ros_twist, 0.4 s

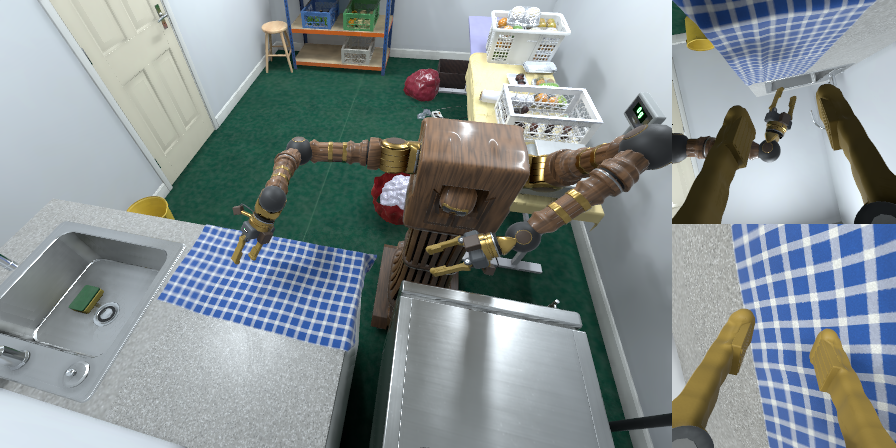R 482 -618 1027, 48 -41 -77, -67 40 -63, 45. L 419 -83 1084, 18 -84 -51, 98 21 0, 50. Camera 876 -213 1796, -58 -17 -79, -23 97 -4

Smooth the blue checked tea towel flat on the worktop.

right_twist: {linear: {x: 0.037, y: 0.019, z: -0.028}, angular: {x: -0.33, y: 0.23, z: 0.55}}
right_gripper: {position: 0.045}
left_twist: {linear: {x: 0.000, y: 0.000, z: 0.000}, angular: {x: 0.00, y: 0.00, z: 0.00}}
left_gripper: {position: 0.050}
